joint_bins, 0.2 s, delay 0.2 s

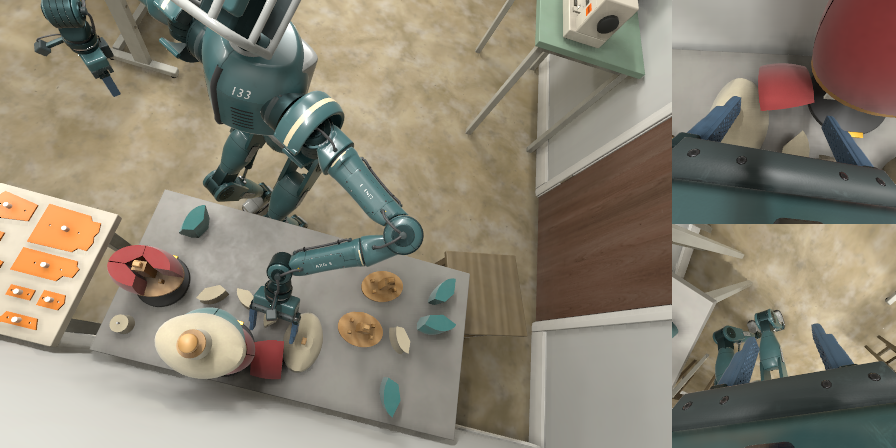R joints 102 85 -82 138 -75 102 -116, 280 -309 994, 0 0 -100, -16 -99 0, 68. L joints 74 88 -102 123 27 -63 80, 416 465 831, 54 40 -74, 41 -89 -18, 104. Torso joints 346. Base. Camera 441 520 1835, -35 -14 -93, -68 72 15

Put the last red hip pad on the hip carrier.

128 128 128 128 128 128 128 158 128 128 128 128 128 128 128 244 128 128 128 128
